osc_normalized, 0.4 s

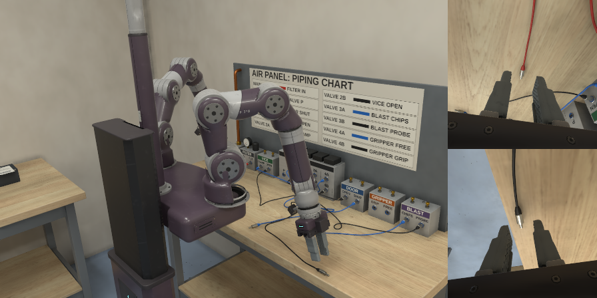R 259 -369 62, 1 -29 -96, 100 1 1, 32. L 449 325 140, 3 -25 -97, 99 13 -1, 32. Base. Camera -622 -1046 802, 59 74 -34, 77 -64 -6

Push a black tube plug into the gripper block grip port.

[-0.022, -0.030, -0.192, -0.002, -0.003, -0.050, 0.32, 0.002, 0.000, -0.001, 0.000, 0.000, 0.000, 0.32, 0.000, 0.000, 0.000]
